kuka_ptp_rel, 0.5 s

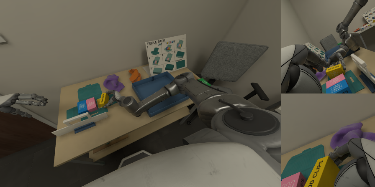R joints 54 38 -95 110 -22 -57 170, 576 66 39, 26 81 -53, 95 -30 0, 90, tips 10 -1 135, 27 105 136, 8 104 136, -11 47 60. L joints 32 71 -22 80 141 -88 -72, 547 401 152, -12 -50 -86, -10 86 -49, 104, tips 9 10 133, 25 -112 135, 6 -112 136, -11 -113 131. Torso joints 674. Base. Camera 127 -25 587, 59 -23 -78, -36 -93 0

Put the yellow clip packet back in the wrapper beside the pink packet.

R: GRIP(98.6)
R: SET_thumb({thumb_x 2.0, thumb_y -18.3, thumb_z -1.4})
R: SET_index({index_x 0.8, index_y 11.0, index_z -1.7})
R: SET_middle({middle_x 0.0, middle_y 11.6, middle_z 0.0})
